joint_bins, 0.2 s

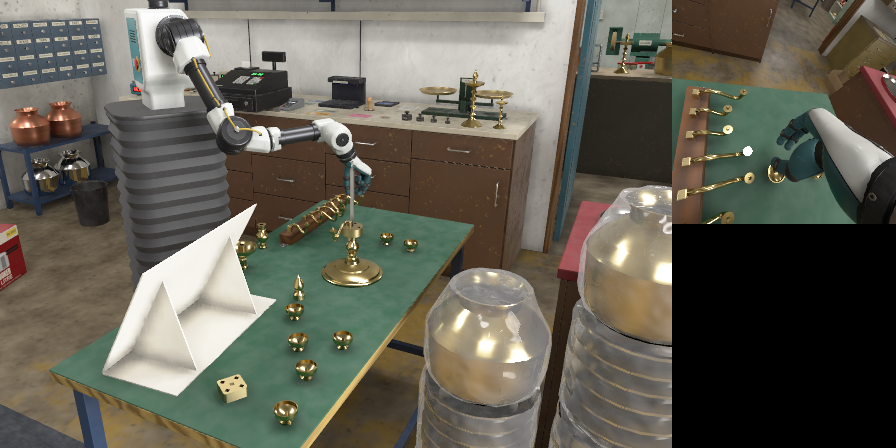R joints 9 33 83 40 -63 -1, 463 -421 141, -12 14 -98, 99 -2 -12, 20, tips 16 29 125, 21 63 125, 4 63 125, -9 38 59, -21 38 54. Torso joints 461. Base. Camera -473 -1971 740, 45 81 -37, 87 -49 -1

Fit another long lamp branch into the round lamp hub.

128 128 128 128 128 128 53 128 128 128 128 128 128 128 128 128 128 128 128 128 128 128 128 125 129 137
